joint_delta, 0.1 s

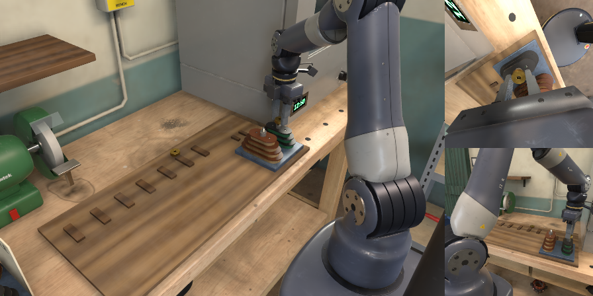R joints 34 32 86 0 62 71, 436 -250 989, 0 0 -100, -97 26 0, 29. Torso joints 516. Base. Camera -35 562 1536, 53 -62 -58, -76 -65 0

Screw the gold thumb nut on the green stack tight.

R501500502500498774471 B500500500
